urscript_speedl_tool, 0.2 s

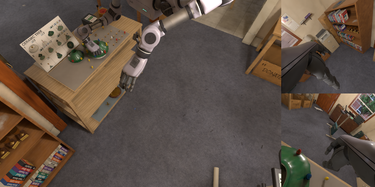R -395 1170 1084, 0 100 0, 85 0 -53, 11, tips 15 28 124, 22 64 125, 5 44 74, -11 40 66, -27 38 59. L -59 706 499, 0 100 0, 72 0 69, 96, tips 15 12 123, 26 -105 124, 5 -106 125, -16 -106 122, -40 -102 103. Base. Camera 2172, -2 86 51, 100 2 0

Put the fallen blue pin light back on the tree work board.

speedl(in_tool([0.000, 0.000, 0.000, 0.00, 0.00, 0.00]), a=5) # right
rq_move(226) # right
set_thumb([0.000, 0.000, 0.000]) # right
set_index([0.000, 0.000, 0.000]) # right
set_middle([0.000, 0.000, 0.000]) # right
set_ring([0.000, 0.000, 0.000]) # right
set_little([0.000, 0.000, 0.000]) # right
speedl(in_tool([0.000, 0.000, 0.000, 0.00, 0.00, 0.00]), a=5) # left
rq_move(0) # left
set_thumb([0.000, 0.000, 0.000]) # left
set_index([0.000, 0.000, 0.000]) # left
set_middle([0.000, 0.000, 0.000]) # left
set_ring([0.000, 0.000, 0.000]) # left
set_little([0.000, 0.000, 0.000]) # left
set_base([-0.088, 0.221, 0.17])
